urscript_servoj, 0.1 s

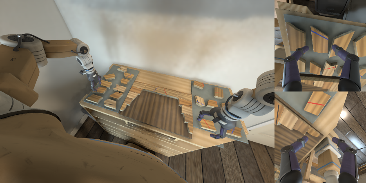R joints 102 27 -112 105 -71 6 -58, 376 -214 129, 0 0 -100, -71 -70 0, 68, tips 0 -43 146, 0 42 147. L joints 90 59 -111 70 -70 7 -61, 388 523 72, 0 0 -100, 95 30 0, 66, tips 0 42 146, 0 -40 146. Torso joints 601. Base. Camera 86 35 605, 57 27 -78, 43 -90 0
servoj([1.7775, 0.4720, -1.9614, 1.8332, -1.2337, 0.0968, -1.0083]) # right
rq_move(117) # right
set_thumb([0.000, -0.043, 0.146]) # right
set_index([0.000, 0.042, 0.147]) # right
servoj([1.5712, 1.0351, -1.9355, 1.2212, -1.2172, 0.1230, -1.0589]) # left
rq_move(123) # left
set_thumb([0.000, 0.042, 0.146]) # left
set_index([0.000, -0.040, 0.146]) # left
set_torso([0.601])
set_base([0.000, 0.000, 0.0000])

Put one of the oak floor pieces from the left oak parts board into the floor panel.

servoj([1.7773, 0.4721, -1.9611, 1.8351, -1.2338, 0.0961, -1.0066]) # right
rq_move(116) # right
set_thumb([0.000, -0.044, 0.146]) # right
servoj([1.5262, 1.0168, -1.9395, 1.2023, -1.1769, 0.1151, -1.0616]) # left
rq_move(134) # left
set_thumb([0.000, 0.039, 0.146]) # left
set_index([0.000, -0.038, 0.146]) # left
